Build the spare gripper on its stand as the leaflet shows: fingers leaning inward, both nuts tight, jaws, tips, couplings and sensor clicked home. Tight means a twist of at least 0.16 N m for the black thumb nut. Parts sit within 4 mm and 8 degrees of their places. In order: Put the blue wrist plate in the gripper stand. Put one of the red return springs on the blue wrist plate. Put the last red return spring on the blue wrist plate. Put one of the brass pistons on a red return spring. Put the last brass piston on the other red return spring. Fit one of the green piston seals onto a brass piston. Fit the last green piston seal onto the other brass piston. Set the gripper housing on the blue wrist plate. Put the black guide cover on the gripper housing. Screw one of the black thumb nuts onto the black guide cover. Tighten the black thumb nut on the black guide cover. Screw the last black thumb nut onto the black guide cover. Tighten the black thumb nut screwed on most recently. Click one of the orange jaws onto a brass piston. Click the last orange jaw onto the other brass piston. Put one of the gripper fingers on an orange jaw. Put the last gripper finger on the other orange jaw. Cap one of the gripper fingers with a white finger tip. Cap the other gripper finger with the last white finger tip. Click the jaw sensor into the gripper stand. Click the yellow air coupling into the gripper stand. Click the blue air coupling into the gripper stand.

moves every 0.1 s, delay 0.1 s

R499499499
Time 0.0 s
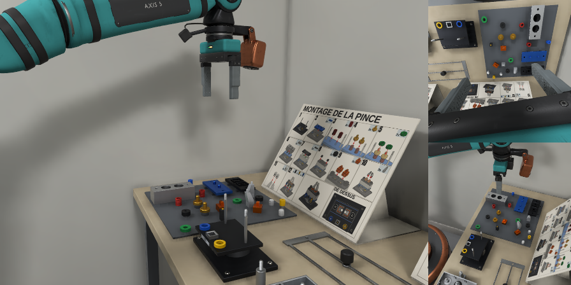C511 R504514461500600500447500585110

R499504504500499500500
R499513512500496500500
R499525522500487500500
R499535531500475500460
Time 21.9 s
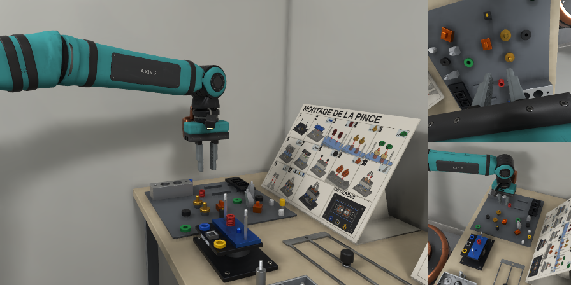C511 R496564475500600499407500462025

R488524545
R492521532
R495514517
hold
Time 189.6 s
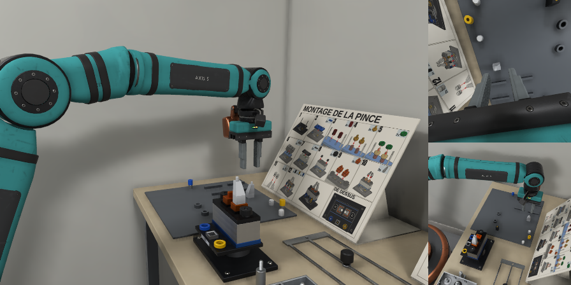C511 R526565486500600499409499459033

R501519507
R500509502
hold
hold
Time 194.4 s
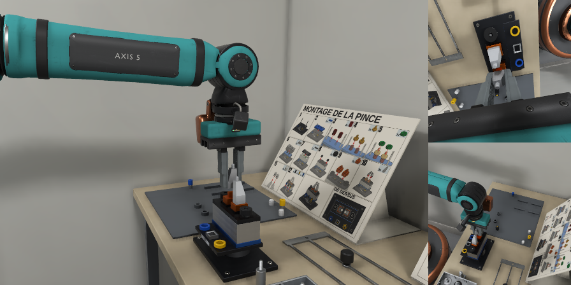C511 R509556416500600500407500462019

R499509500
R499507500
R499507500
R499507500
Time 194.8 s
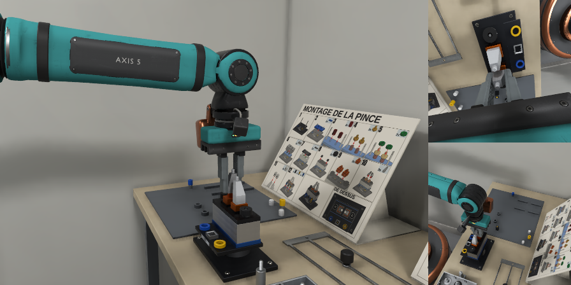C511 R509558416500600500407500462019

R499506500
hold
R499500499
hold
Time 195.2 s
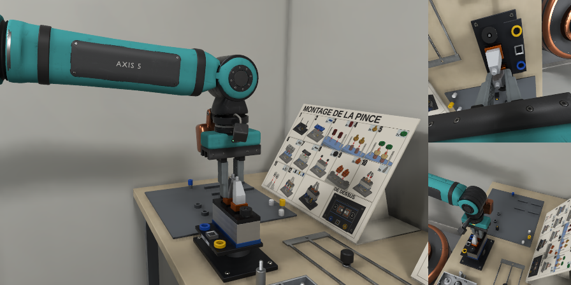C511 R509561417500600500407500462019

hold
R499499500500500500515
R499499500500500500509
hold
hold
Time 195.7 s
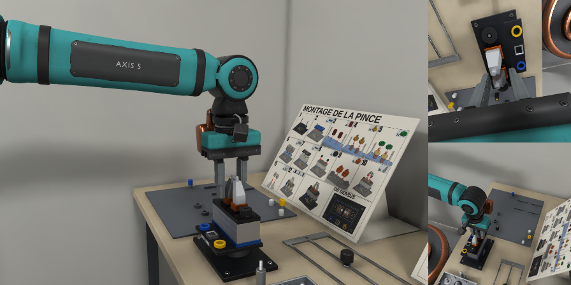C511 R509561416500600500407500462030

hold
hold
R499504499500501500508
R499508499
R499508499
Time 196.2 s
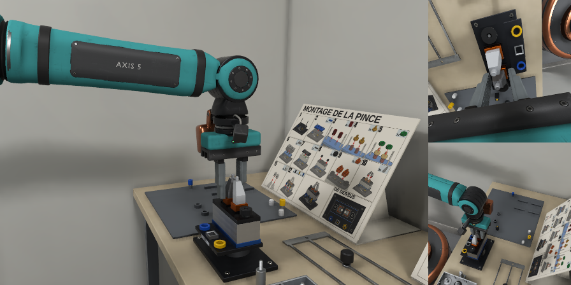C511 R509561416500600500407500462031

hold
hold
hold
R499499500500500500464
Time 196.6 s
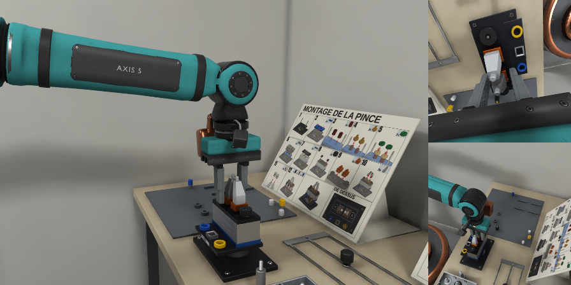C511 R509563416500600500407500463036

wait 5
R499497500
R499496500
hold
hold
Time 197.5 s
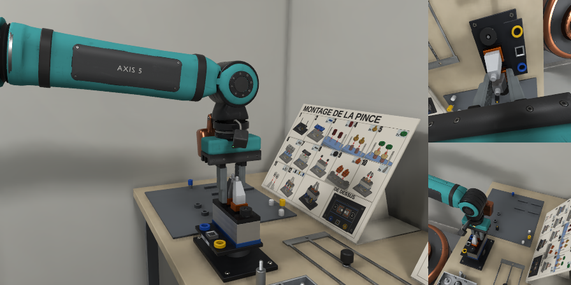C511 R509563416500600500407500463025

R499500499
R499503499
R499504499
R499505500
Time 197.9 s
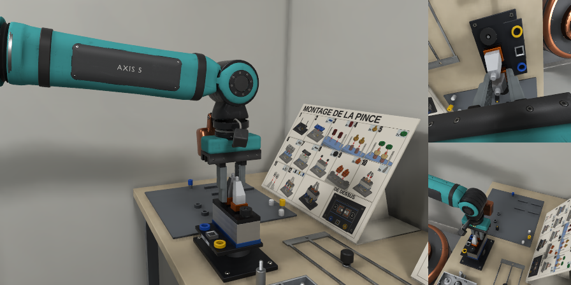C511 R509563416500600500407500463025

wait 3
R499501500
R499498500
R499497500
hold
hold
R499497499500500500514
R499497499500500500511
hold
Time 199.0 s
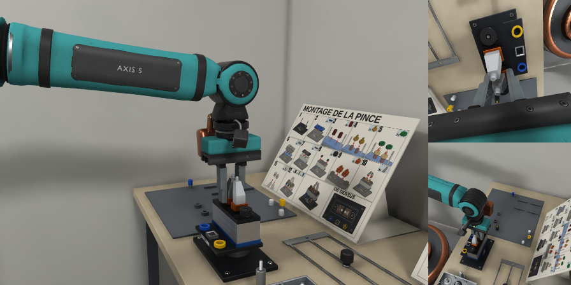C511 R509563416500600500407500463025

hold
hold
hold
R499486500
R499472500
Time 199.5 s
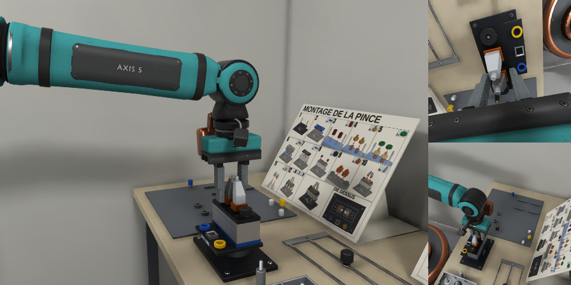C511 R509563416500600500407500463036

R499453501
R502444504
R513453517
R526472531500500500491
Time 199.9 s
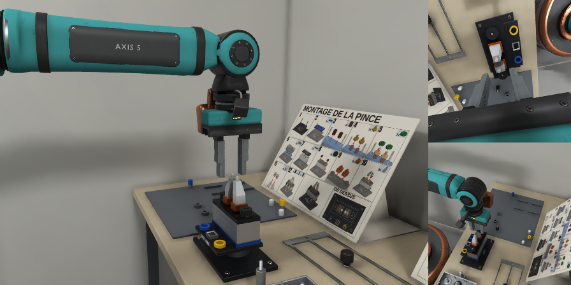C511 R510547417500600500407500463036

R535498542
R538518547
R537531547
R536537546
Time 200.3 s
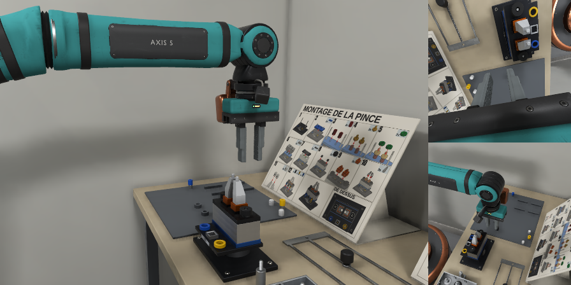C511 R522547431500600500407500463027

R535539544
R535541544
R535541543
R533540541
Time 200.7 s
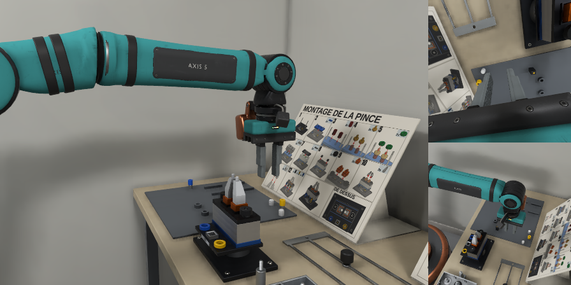C511 R534561446500600499407499463027

R526536533
R518529523
R509517512
hold
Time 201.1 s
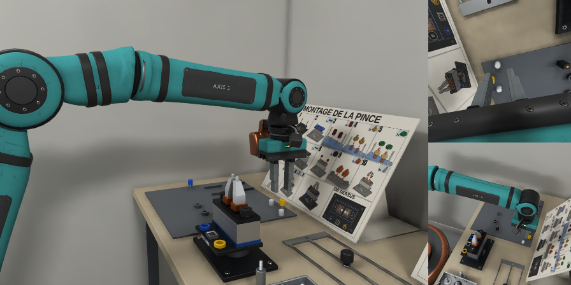C511 R543573457500600500407499463027

R500501501
hold
hold
R499508499
R499518499
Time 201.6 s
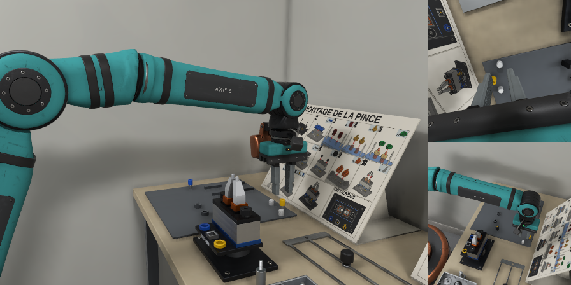C511 R544574458500600500407500463027

R499528500
R499532500
R499529500
R499521499
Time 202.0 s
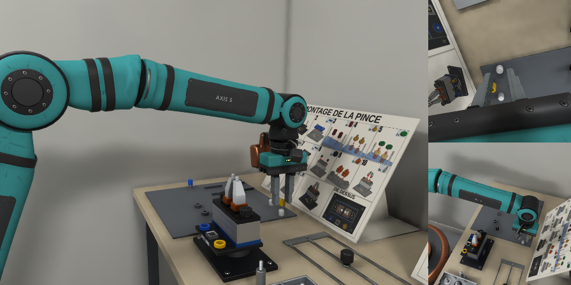C511 R544582458500600500407500463027

R499512499
hold
hold
hold
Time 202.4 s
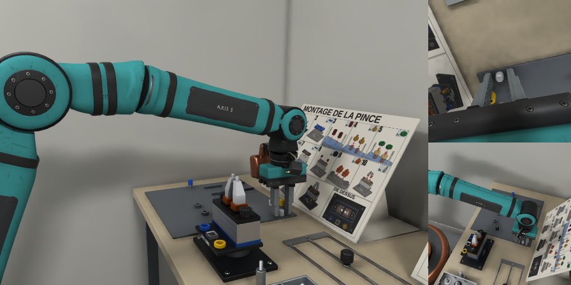C511 R544588458500600500407500463027

R499498500500499500473
hold
hold
hold
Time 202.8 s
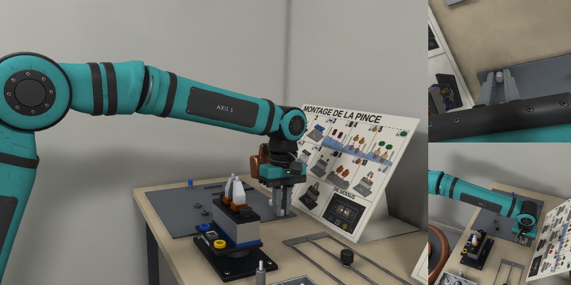C511 R544588458500600500407500462013

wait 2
R497491496
R493481492
R486470482
R479463473
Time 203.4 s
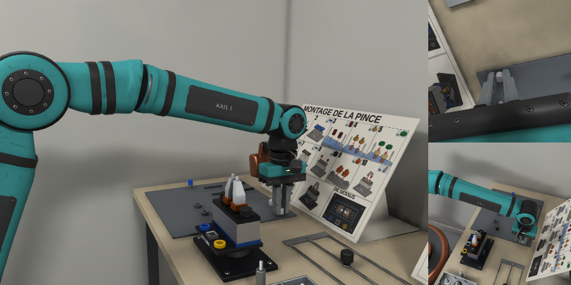C511 R543586457500600500408500462013

R474459465
R471458462
R470458462
R470459462
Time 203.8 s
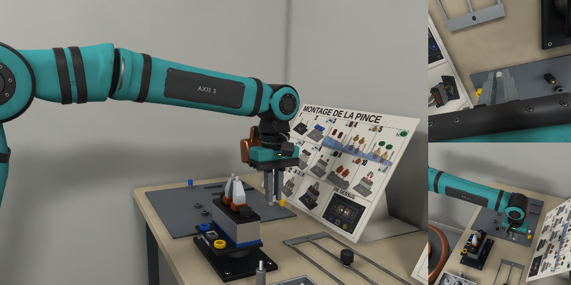C511 R535573446500600500408500462013

R470459461
R470458461
R469458461
R469459461
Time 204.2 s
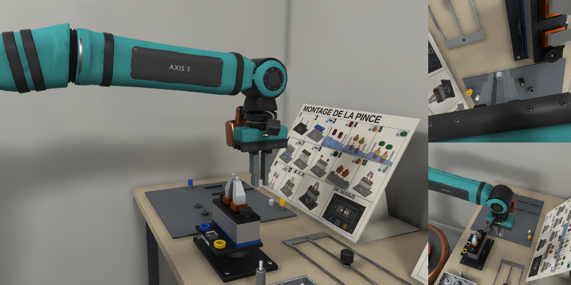C511 R525559433500600500408500462013

R469461462
R470465463
R475477469
R482491477
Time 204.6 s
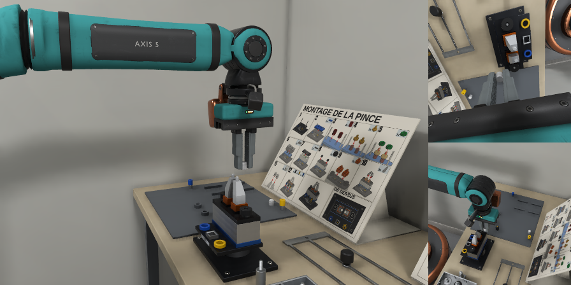C511 R515546420500600500408500462013

R490501487
R495505494
hold
R498502499
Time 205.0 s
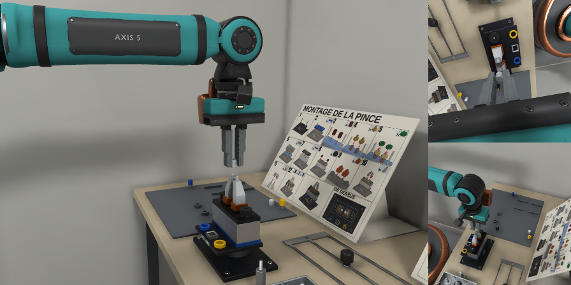C511 R510545414500600500407500462013

hold
R499500500
hold
hold
R499503500
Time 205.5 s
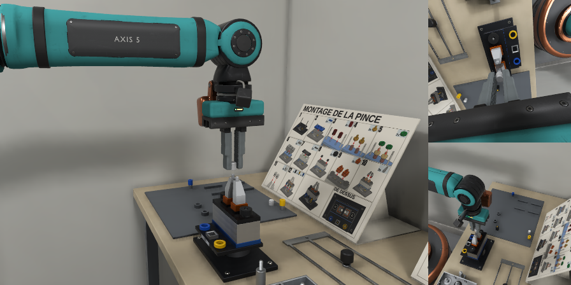C511 R510546414500600500407500462013

R499507500500501500500
R499509500
R499509500
R499508500
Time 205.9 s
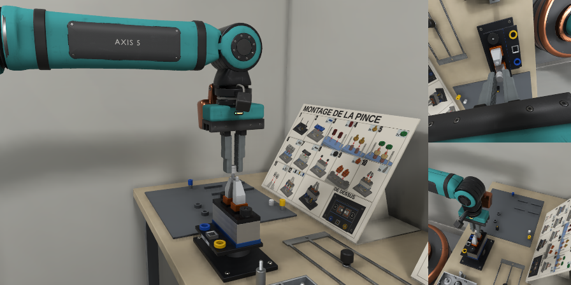C511 R510547414500600500407500463013

R499507499
R499505499
R499502500
R499500500
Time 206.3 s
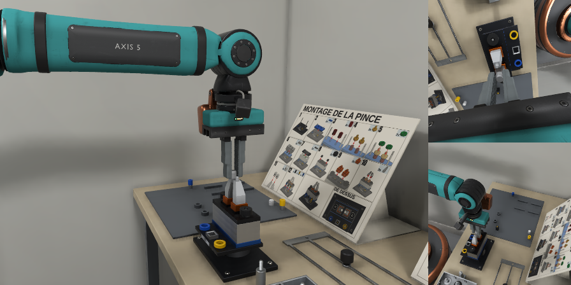C511 R510550414500600500407500463013

R499497500
hold
hold
hold
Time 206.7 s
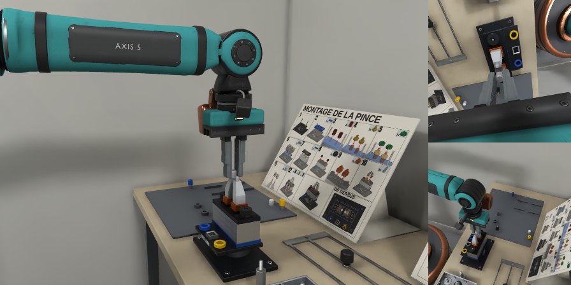C511 R510550414500600500407500463013

hold
R499499500
R499500500
hold
R499500500500500500515
R499499500501500500509
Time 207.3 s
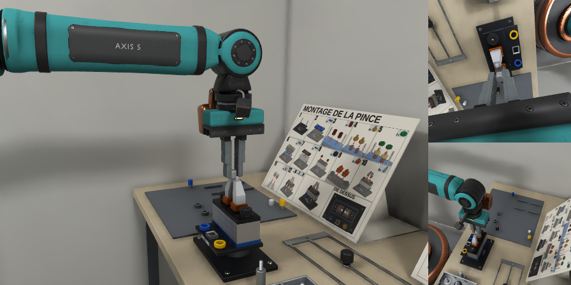C511 R510550414500600500407500463013

hold
hold
hold
hold
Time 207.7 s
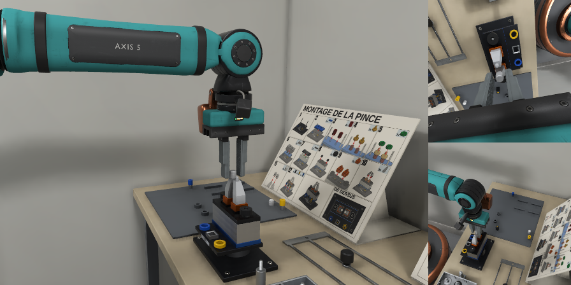C511 R510550414500600501407500463022

R498507501500500500514
R498517502
R497526504
R497529506
R497527505
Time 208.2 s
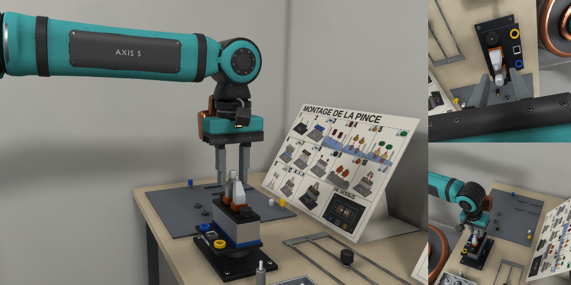C511 R510553415500600501407500463036

R498521503
R498512501500500499500
R498505500
hold
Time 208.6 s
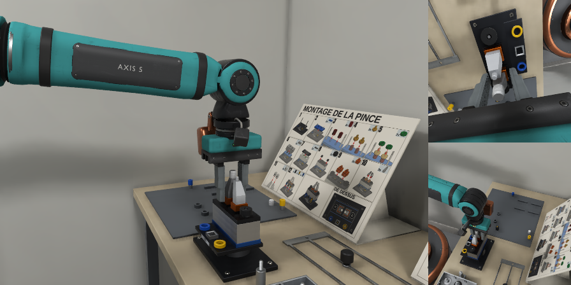C511 R509563416500600501407500463036

hold
R500499500500500500464
hold
hold
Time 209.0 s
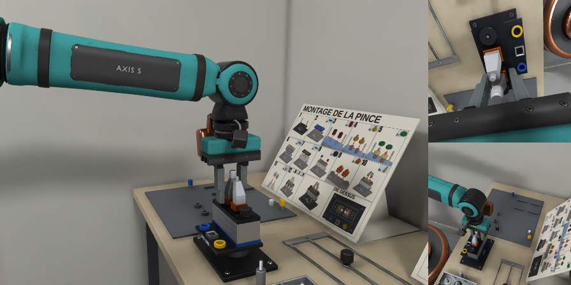C511 R509563416500600500407500463025

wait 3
R499498499
R499496500
hold
hold
R499500499
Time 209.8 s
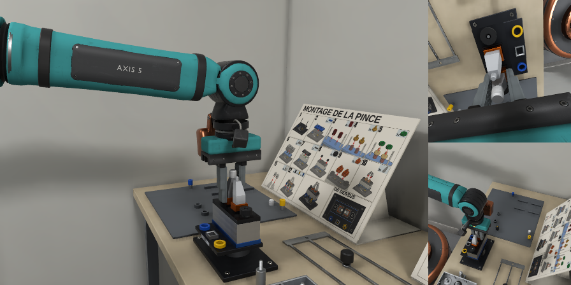C511 R509563416500600500407500463025

R499503499
R499505499
R499505500
hold
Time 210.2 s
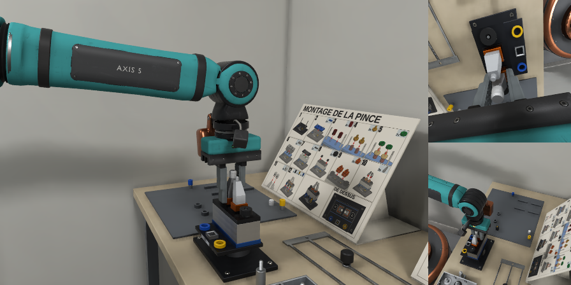C511 R509563416500600500407500463025

hold
R499501500
R499498500
hold
R499497500
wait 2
R499497499500500500514
R499497499500500500511
hold
R499499500
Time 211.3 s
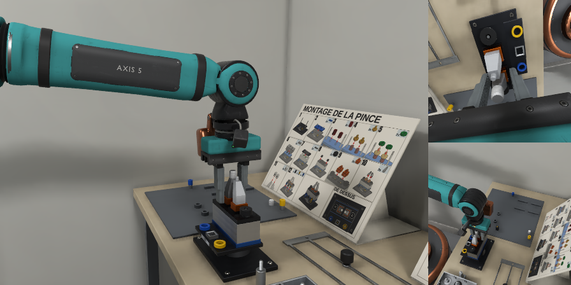C511 R509563416500600500407500463036

hold
hold
R499487500
R499472500
R499454500
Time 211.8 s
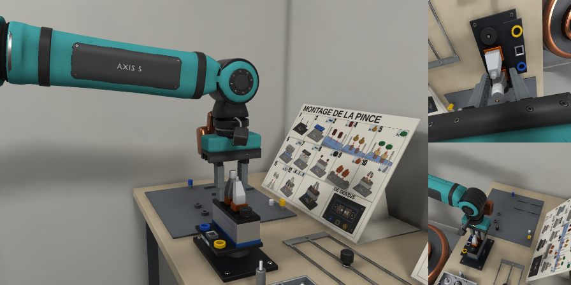C511 R509561416500600500407500463036

R500443501
R504439510
R511444522500500500491
R519463538
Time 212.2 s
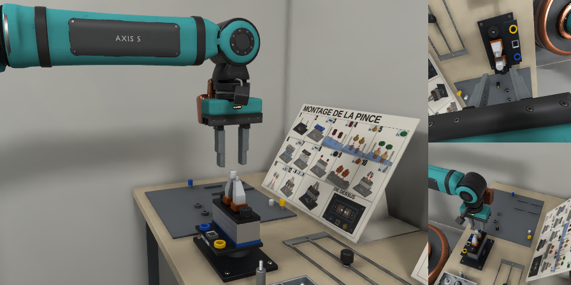C511 R510542418500600501407500463035

R525484550
R528504557
R529517559
R528524557
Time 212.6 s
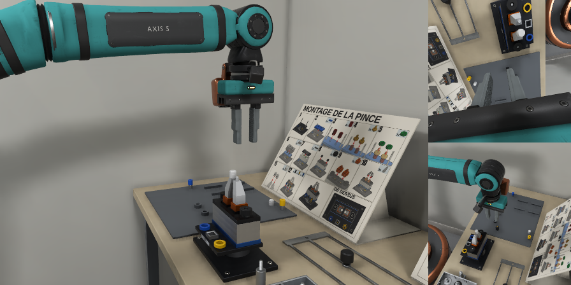C511 R518536432500600500407500463027

R528528556
R527531555
R527534553
R526538551
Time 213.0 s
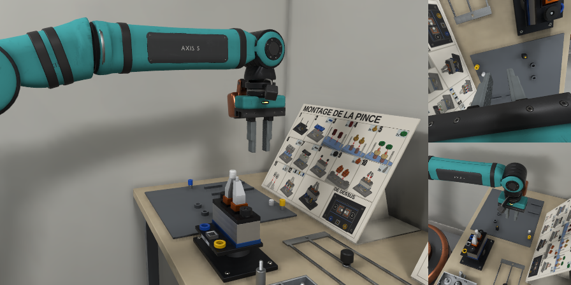C511 R528546452500600500407500463027

R524541548
R521546543
R518548536
R512545525
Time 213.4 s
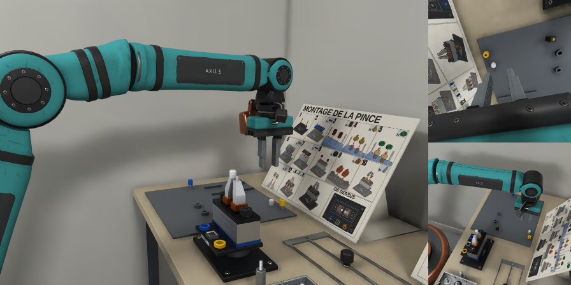C511 R537562470500600500407500463027

R507536514
R502521505
hold
R499502500
